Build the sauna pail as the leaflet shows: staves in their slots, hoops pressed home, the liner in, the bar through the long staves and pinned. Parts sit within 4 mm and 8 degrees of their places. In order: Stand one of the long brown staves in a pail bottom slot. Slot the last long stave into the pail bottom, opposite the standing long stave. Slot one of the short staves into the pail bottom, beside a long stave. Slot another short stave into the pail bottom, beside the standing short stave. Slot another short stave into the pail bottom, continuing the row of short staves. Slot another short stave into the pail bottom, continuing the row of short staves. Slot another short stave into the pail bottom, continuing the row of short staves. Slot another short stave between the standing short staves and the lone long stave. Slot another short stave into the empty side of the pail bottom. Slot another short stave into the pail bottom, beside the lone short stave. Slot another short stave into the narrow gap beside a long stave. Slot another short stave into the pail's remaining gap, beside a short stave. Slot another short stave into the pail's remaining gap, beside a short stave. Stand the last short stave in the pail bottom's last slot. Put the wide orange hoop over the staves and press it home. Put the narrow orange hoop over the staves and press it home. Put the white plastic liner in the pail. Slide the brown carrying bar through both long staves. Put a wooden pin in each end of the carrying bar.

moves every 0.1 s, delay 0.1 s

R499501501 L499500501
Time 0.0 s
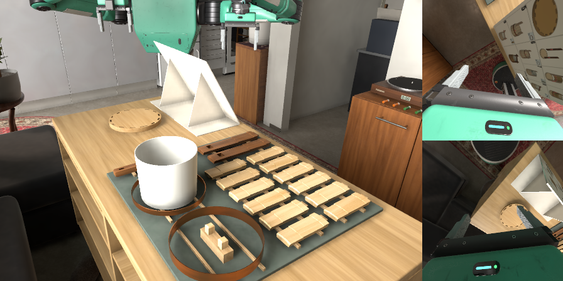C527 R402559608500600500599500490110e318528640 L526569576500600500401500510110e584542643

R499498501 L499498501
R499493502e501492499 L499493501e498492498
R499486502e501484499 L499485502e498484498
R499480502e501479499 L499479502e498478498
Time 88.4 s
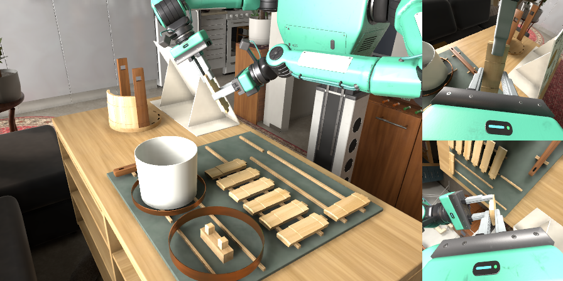C527 R499574491550585484419553526011e458524592 L504584490419553526531500595041e616549412

L500499501500500501514
L501499501500501501510
hold
L501499500500500500500
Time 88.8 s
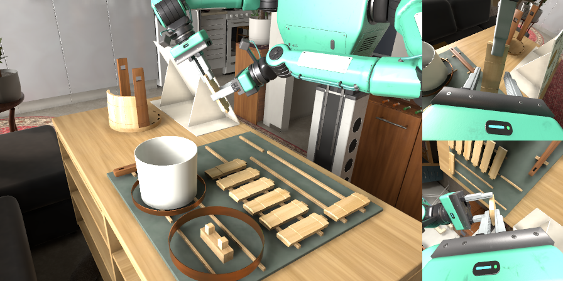C527 R499574491550585484419553526010e458524592 L504584490419552527532500595054e617549412

hold
hold
hold
R492505503 L510495499
R481510507501502501500 L521490495
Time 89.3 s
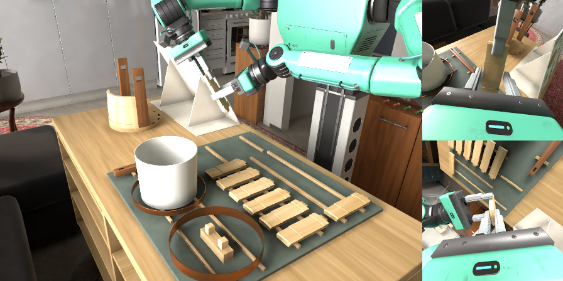C527 R499574491550585484419553526010e458524592 L504584490419553527532500595051e617549412

R469506512506510501500 L531490487501498497500
R460498516511518501500 L537494479503497492500
R455492520514523501500 L538504471504495488500
R452490521515526501500 L536514465504493484500
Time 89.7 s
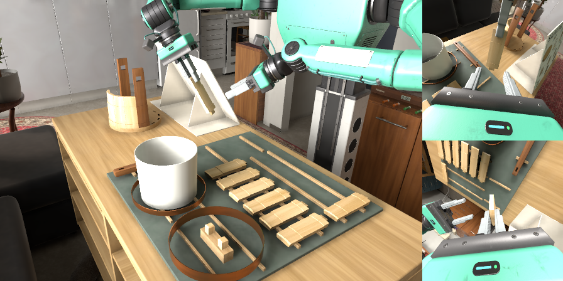C527 R488576495548586484422550538010e457524598 L514581485421555526530498595051e628543408

R450489521515527501500 L535520464504492482500
R450489522515527501500e501482508 L535520466504491483500e529479497
R450488523515528502500 L536520466504490483500
R450487524514528503500 L537519464503490483500
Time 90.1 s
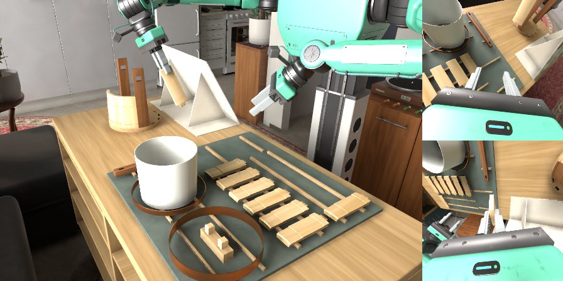C527 R464572504540591486448535578010e458518604 L531589469434572521515484598051e644533406

R450489523513528503500 L537519462502490483500
R450490522512529503500 L536520462502490483500
R452491522511529503500 L535520463501489483500
R455490524511530503500 L535519464500488483500
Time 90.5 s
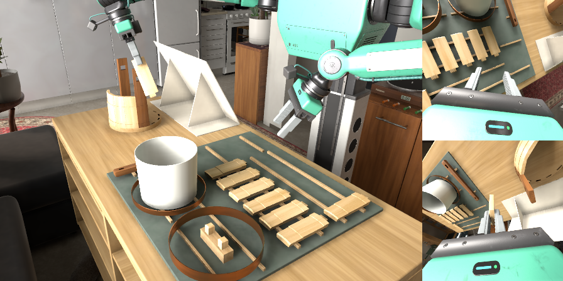C527 R441567514531594489487516598010e458512607 L548597453451586516495479598051e657529407

R457489526511530503500 L535518464500488484500e514495503
R457489528510530503500 L536518464499488484500e512493502
R457492529509531504500 L537517464498488485500
R458498531509532505500 L537516465498487485500
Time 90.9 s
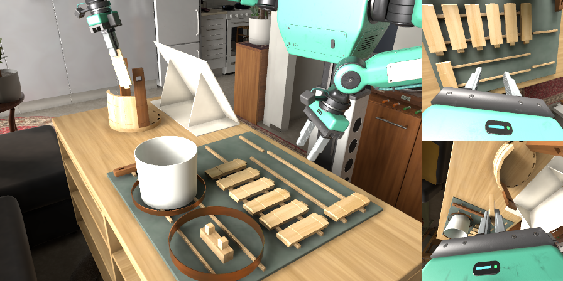C527 R421563525523597492532500595010e459509608 L563606437471595510472482594051e665526409

R461501536508532505500e501495504 L537515465497487485500
R464505541507532505500 L536515467496488485500
R469512544507533505500 L530518473496490488500
R474520544506535505500 L521521481497493492500
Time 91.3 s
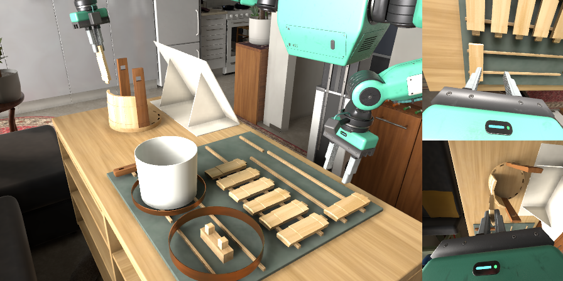C527 R403564540513599495573494568010e459507612 L579613422492600503452494588051e671526410

R481531536505536506500 L510518490499496496500
R490541526505537506500 L503513496
R501547514503533506500 L500507499499500499500
R510547505502527505500
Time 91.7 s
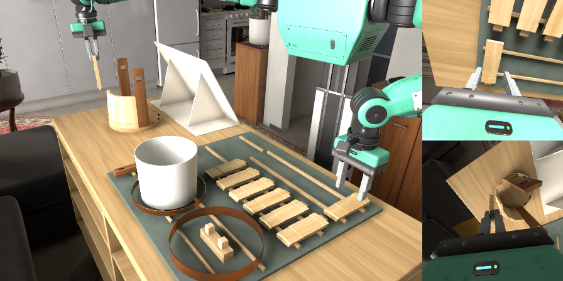C527 R394574554505600498596496526010e460512620 L585620416499600501446499584051e670528410

R515539500501519504500e500507503
R518530498500511502500e500505502
R516519498
R512512499500501500500
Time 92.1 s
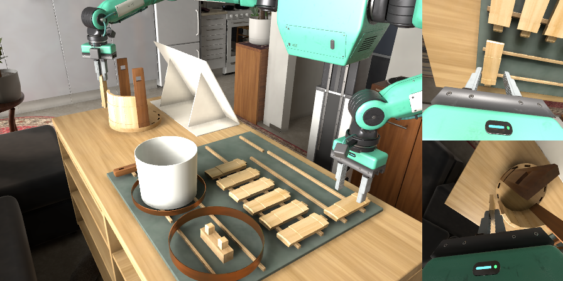C527 R398594556497600501600503490010e461515624 L584621416500600500446500584051e670528410

R506505499
hold
hold
hold
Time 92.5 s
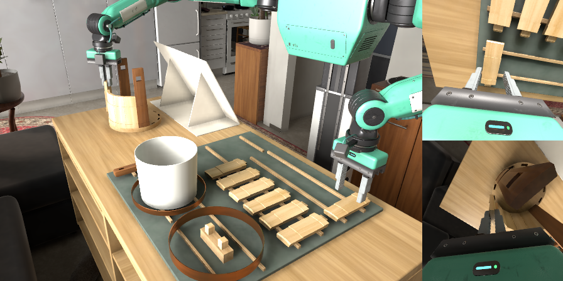C527 R402599556497600500599503488010e461517625 L584621416500600500446500584051e669528410

hold
R504502500 L503505499
R506505499 L504512497
R506507499 L504515498
R505507499501499501500 L502514499500499501500
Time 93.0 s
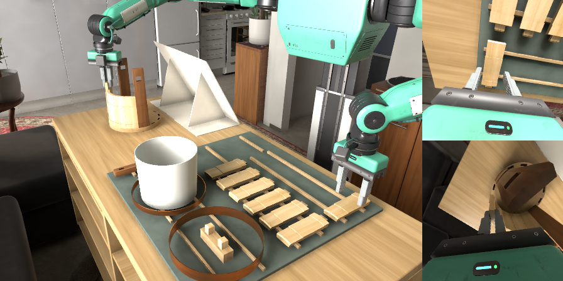C527 R403600555497600500599503488010e461517625 L585623416500600500446500584051e669529410

R503506499 L500511500
R501505500500500500500 L500508500500500500500
R501506501 L500505500
R501507501 L501501500500500500460
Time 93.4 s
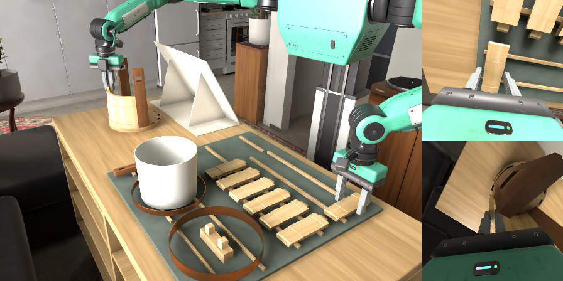C527 R404603555497600501599503489010e461518624 L585629415500600500445500584051e668531410

R502506501 L501499500500500500460
R502504501 L501499500500500500460
R501502501 L501499501500500500490
L501499501500500500490
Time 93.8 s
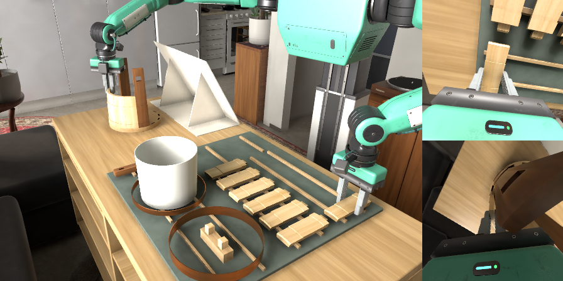C527 R404606555497600501599504489010e460519624 L585630415500600500445500584041e668531410

L500499501500500500490
hold
hold
L501499500
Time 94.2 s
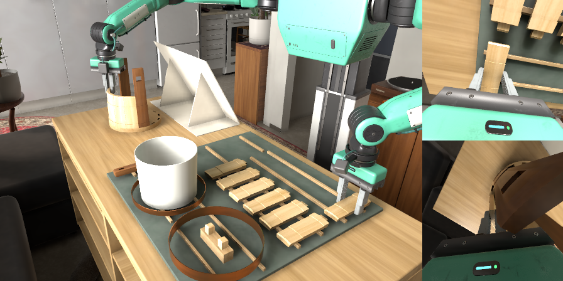C527 R404606555497600501599503489010e460519623 L585630415500600500445500584041e668532410

hold
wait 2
R501499501
hold
hold
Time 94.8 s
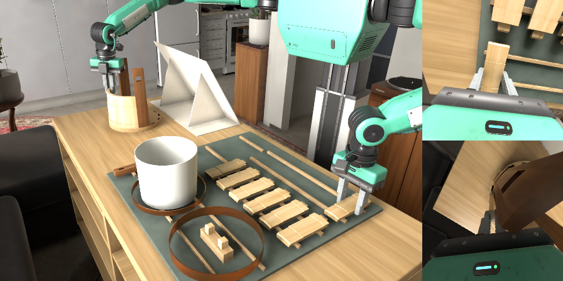C527 R404606555497600501599503489010e460519624 L585630415500600500445500584041e668532410

hold
R501499500500500500518 L501491501
L499482502500500501500
L490476507499501503500
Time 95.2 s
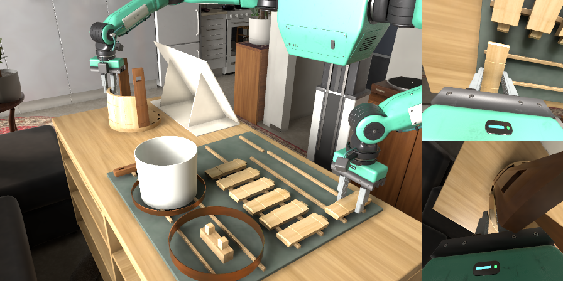C527 R404606555497600501599503489028e460519624 L585627415500600500445500584041e668531410

R501498501 L480475513499503505500
R501489501 L471479519498504507500
R502478501 L466484524498504508500
R504468497499500499500 L465485526498504508500
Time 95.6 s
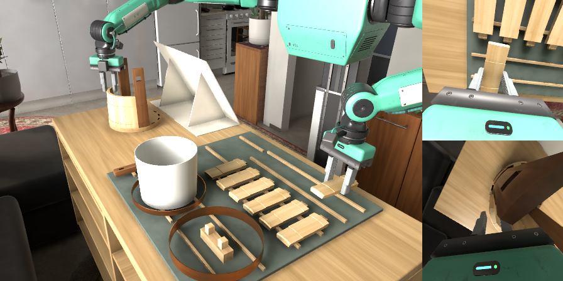C527 R404603555497600501599503489028e461519624 L575618421492600498449497586041e667529409

R507463489499500497500 L465484527498504508500e473500495
R514470473498499493500 L465483528498504509500e474498495
R521481457496498489500 L465483527498504509500e472499496
R523486451495498488500 L466485527498505509500
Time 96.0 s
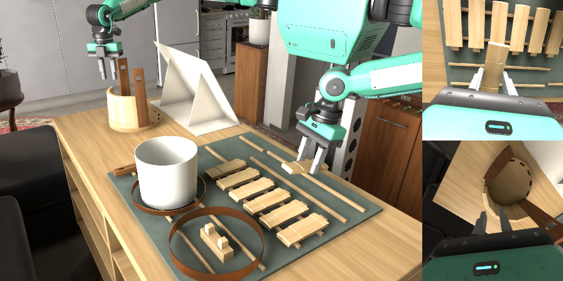C527 R409590547505600498599495490028e460514623 L559611433479598496455494589041e656529407

R524486452495498487496 L466486526497504509500
R526486454495498487500 L466486527497504509500
R528485455494498487500 L465486528497504508500
R530485457494498487500 L465486528497504508500
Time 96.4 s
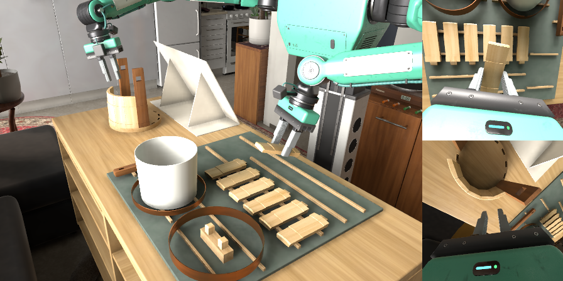C527 R419584525524597492597475494024e458515608 L543605444467594493462493592041e644531406

R531486459494498487500 L465487528497504509500e463502503
R534485460494498487500 L465486528497504509500
R537484461494498487500e501503475 L466485527496504508500
R541484465494498486500e501503478 L466484527496504508500
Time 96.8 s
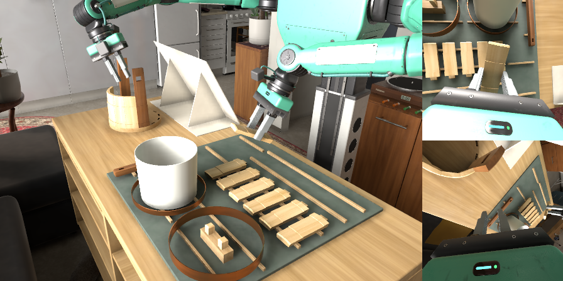C527 R433578507543589485590456500024e457517597 L527600456455589491468494595041e627532407

R544484470493498486500 L465484527496504509500
R546484472493499487500 L464484526496504509500
R546484473494499488500 L463484526496503509500
R546484474494498487500 L464484525496503508500
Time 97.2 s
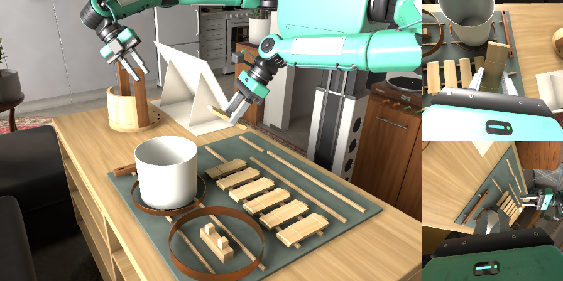C527 R452571494560577478579440507024e458518591 L511593467444582488474496597041e611533411

R546486475494498487500 L466485524496504508500
R542493479495499491500 L471486522497503507500
R536500484496500494500 L478488518497502506500
R526504490 L486491513498501504500
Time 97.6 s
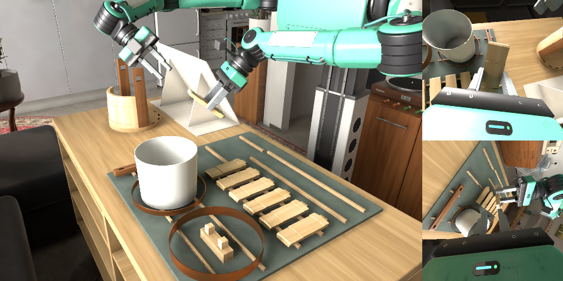C527 R471568484572565475569429513024e458522587 L496587477435575487479499598041e596533417

R517505494 L492494508499501502500
R509503497
L500499501
L501499500
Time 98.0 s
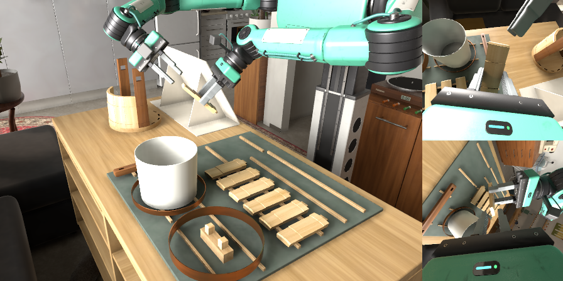C527 R477569482573563474567427514024e458524587 L492585479433573486480500598041e591533419

hold
L502499500
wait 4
L502499500
hold
L502499500
hold
hold
R507504498
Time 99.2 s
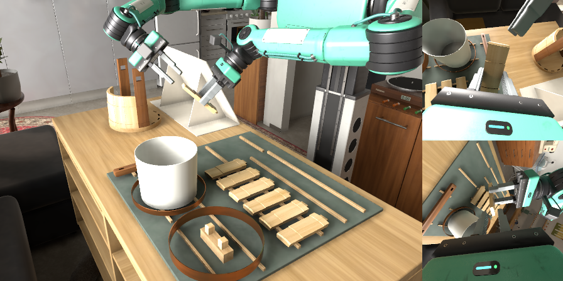C527 R477569482573563474567428514024e458524587 L492585479433573486480500598041e592533419

R512509497
R514511496
R513511495
R513509495500500499500
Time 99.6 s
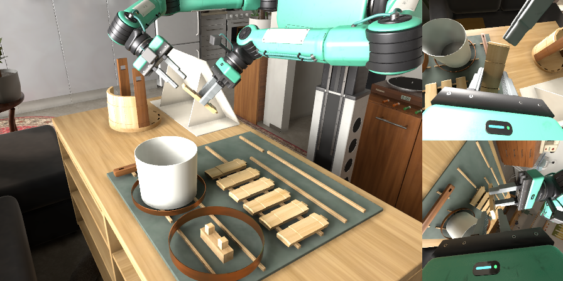C527 R480573480573563474567428514024e458526586 L492585479433573486480500598041e592533419

R512507496
R507503498
R503500500
hold
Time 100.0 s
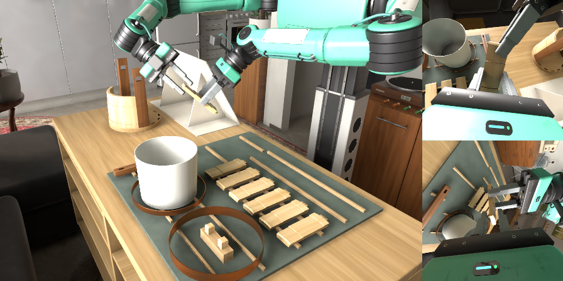C527 R484576479574562474567427514024e459528584 L492585479433573486480500598041e592533419

R501499501500500500476
hold
R502499500
hold
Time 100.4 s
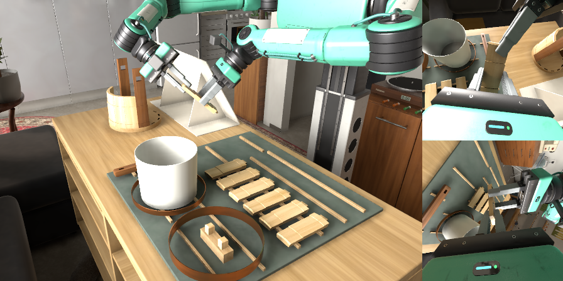C527 R484576479574562474567427514010e459528585 L492585479433573486480500598041e592533419

L502499500500500500514
L502499500500500500510
hold
hold
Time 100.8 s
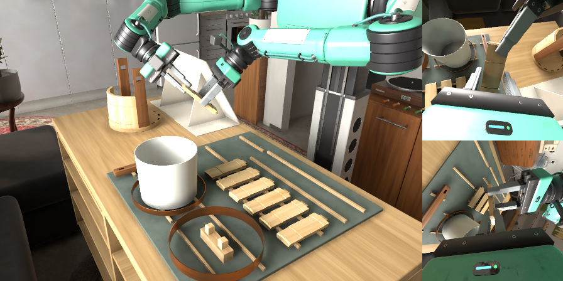C527 R484576479574562474567427514010e459528584 L493585479433573487480500598051e592533419

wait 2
L509491502
R499497500 L517482502
R490491498500500501500 L526474495501499498500
R480485498499499502500 L531473486504497493500
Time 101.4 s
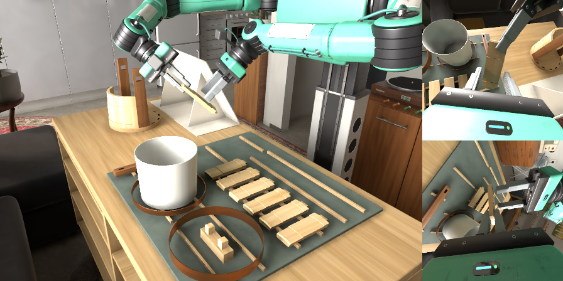C527 R484576479574562474567427514010e459527584 L496582480433573487480500598051e594531418

R471481510495493505500 L526489475507494487500
R464480525492486509500 L519510466509492482500
R460480533490483510500 L513529469509491480500
R460481535490481510500 L511542477509490479500
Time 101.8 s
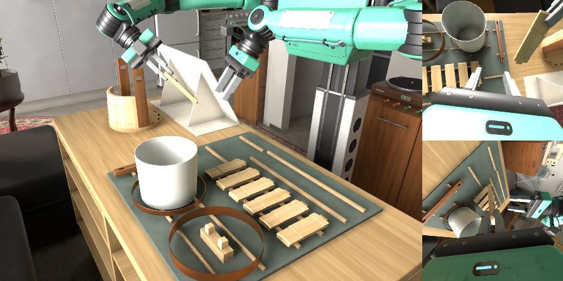C527 R469568485571567478570435530010e458524585 L507579468451587490470494595051e603524413

R460481535490481510500 L509548483508490480500
R461481534490480510500 L508549486507490481500
R462481534491480510500 L507549487506490481500
R462480534491480510500 L505547487505491482500
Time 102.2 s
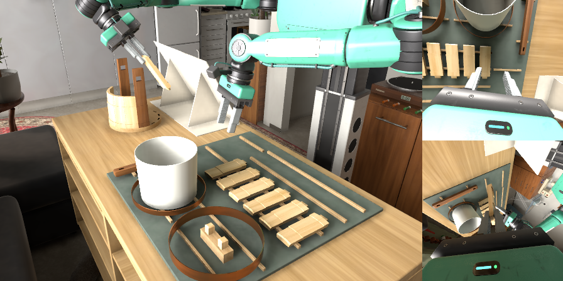C527 R451560499566574487565452559010e458519590 L511601461480598496454494589051e601531414

R462480534492479509500 L504542490503493486500
R461479534492478508500 L504536494501496491500
R462479533492478508500 L503525497501498496500
R464479532493478507500e504477484 L502516499500499499500
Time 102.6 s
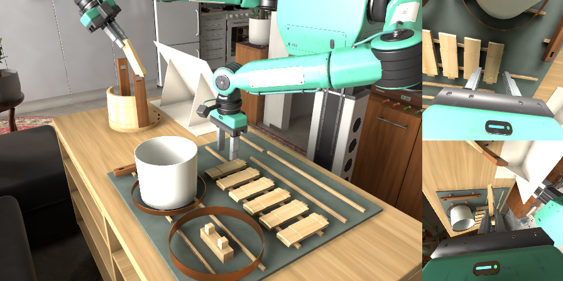C527 R435553512560580495551467580010e458514590 L512617457499600500446499584051e595540418

R466482533494477506500e508464481 L502507500
R466483534493477507500e509460479
R466488539493476507500e509468480 L501499500500500500500
R467494544493473506500e507482484
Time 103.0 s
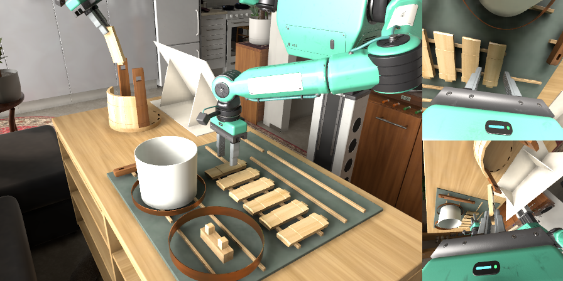C527 R417545528552585506519482596010e460501585 L512622457500600500445500584051e594542419

R470505548494472505500e503496495
R474516549495472505500 L501499500
R481527547496473504500
R488534543496474503500e494515527
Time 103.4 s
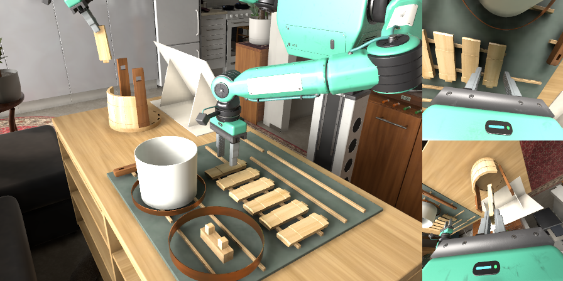C527 R404547546542589515484491598010e461496586 L512622457500600500445500584051e594542419

R493538539497475502500
R494540536497475501500
R497542529498474500500
R500546522498474500500e496522516
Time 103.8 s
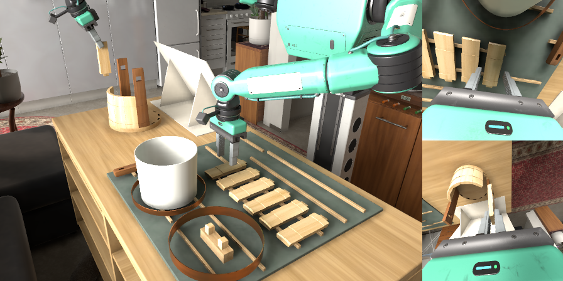C527 R398567565531591526444495583010e459501600 L512622457500600500445500584051e594542419

R503549512499476500500e497524510
R506550503500478500500
R511544495500484499500e497523496
R514536492500491499500e498523497
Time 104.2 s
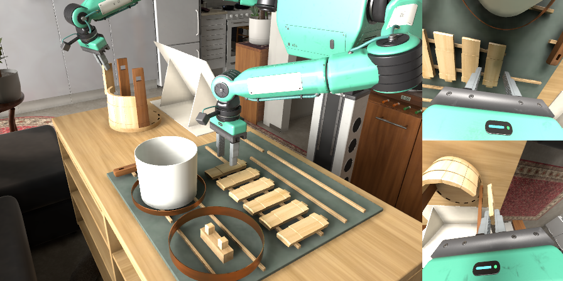C527 R400589569521591535419496558010e458509606 L512622457500600500445500584051e594542419

R514526492499496500500
R512516493
R508506495
R505501498
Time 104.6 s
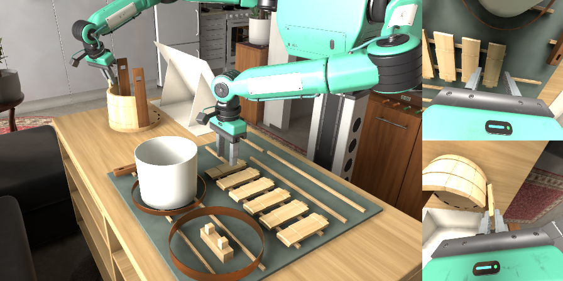C527 R404599566520591536415497553010e458516607 L512622457500600500445500584051e594542419

hold
hold
hold
hold
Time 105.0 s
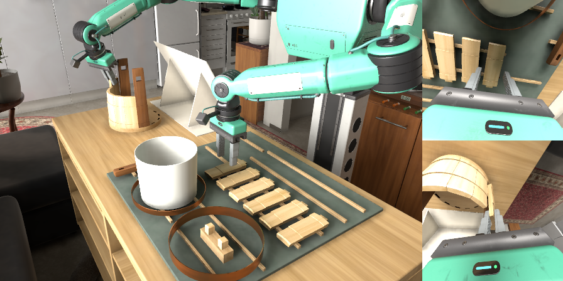C527 R405600565520591535415497553010e458516607 L512622457500600500445500584051e594542419

hold
hold
R502498499
hold
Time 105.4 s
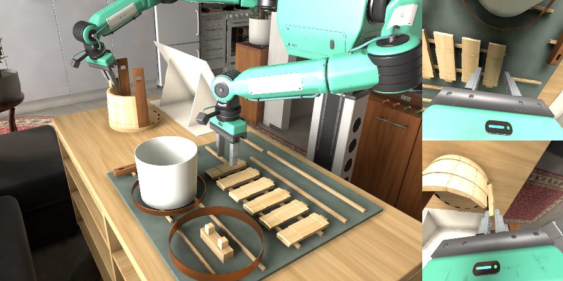C527 R405599565520591535415497553010e458516607 L512622457500600500445500584051e594542419

R502498500
hold
R502498500
R503500498 L503504501
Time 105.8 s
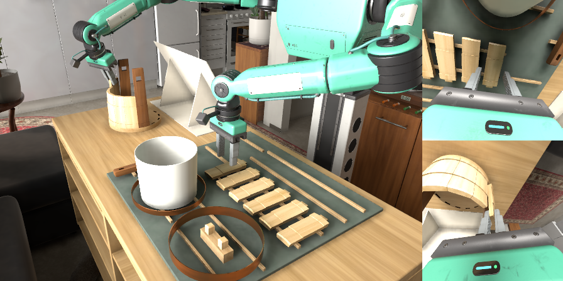C527 R405599565520591535415497553010e458516607 L512622457500600500445500584051e594542419

R505502495501500501500 L504511503
R506504494 L504514503
R506504495 L503513501
R504504497 L502511500
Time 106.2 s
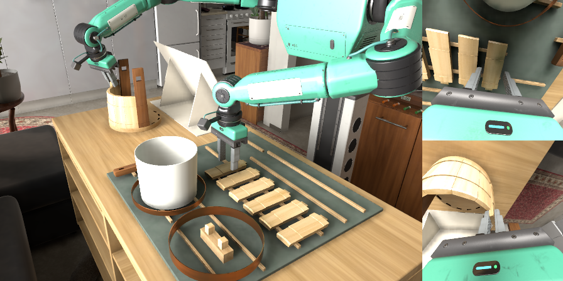C527 R406601563519591536415496553010e458516606 L513626458500600500445500584051e594545420

R503504499 L501509500
R502505500 L501505500
R501506500500499500500 L502502500500500500460
R501507500 L502500500500500500460
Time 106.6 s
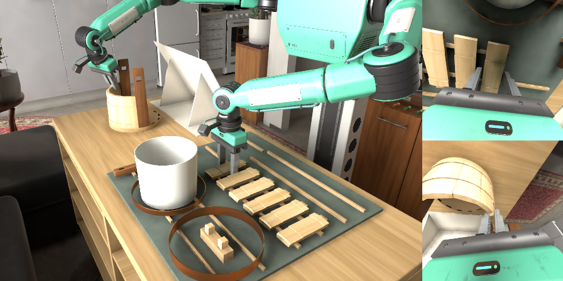C527 R407603563519591536416496553010e458517605 L513630458500600500445500584051e594547421

R502505500 L501499500500500500460
R502503500 L501499500500500500490
L501499500500500500490
L501499500500500500490
